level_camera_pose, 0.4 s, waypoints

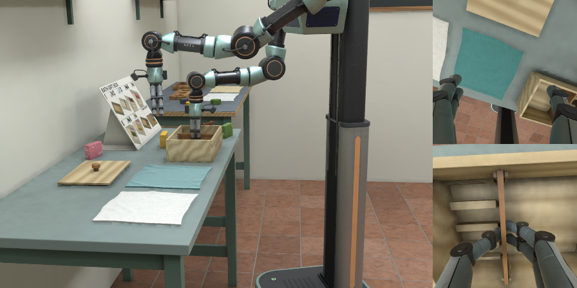R -91 504 2155, 0 100 0, -14 0 -99, 0, tips 0 -10 146, 12 7 147, -12 7 147. L -218 330 1876, 0 100 0, -16 0 99, 126, tips 0 75 145, 12 -74 147, -12 -74 147. Base. Camera 563, -1 24 97, 100 2 0
R477626789500600500486500401000t500500500i500500500m500500500 L445583719500600500484500599126t500500500i500500500m500500500 B500500500

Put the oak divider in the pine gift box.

R477626789500600500486500401009t500495500i500505500m500505500
